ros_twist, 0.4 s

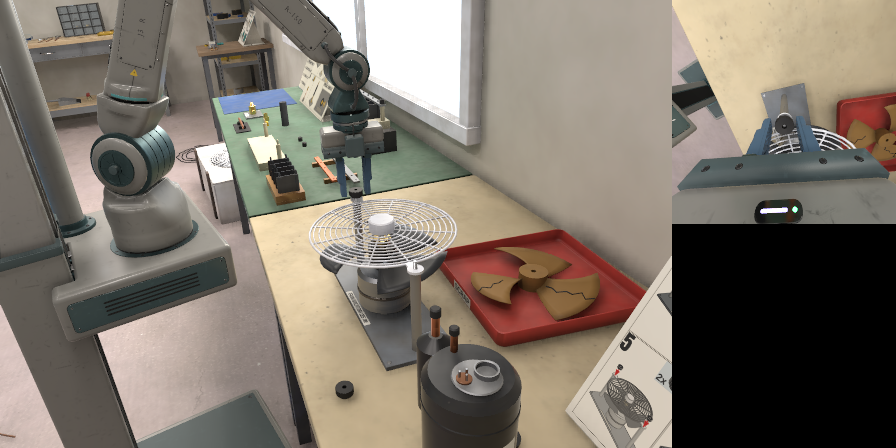R 418 -160 176, 0 0 -100, 93 -37 0, 34. Camera -35 -970 560, 40 80 -44, 87 -48 -8

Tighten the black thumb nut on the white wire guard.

twist: {linear: {x: -0.001, y: 0.000, z: 0.001}, angular: {x: 0.00, y: 0.00, z: 2.13}}
gripper: {position: 0.034}
